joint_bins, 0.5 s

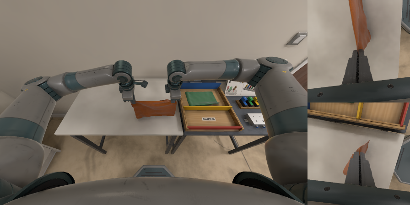R joints 85 30 -92 121 72 -95 -1, 538 -120 183, 19 -11 -97, -98 -4 -19, 2. L joints 73 34 -77 124 68 -101 -3, 530 126 183, 19 1 -98, -98 -3 -20, 2. Torso joints 798. Base. Head 0 52. Camera 131 0 688, 61 0 -79, 0 -100 0

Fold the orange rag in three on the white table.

128 131 131 132 131 129 130 0 129 128 129 128 132 127 126 0 128 128 128 128 128 128
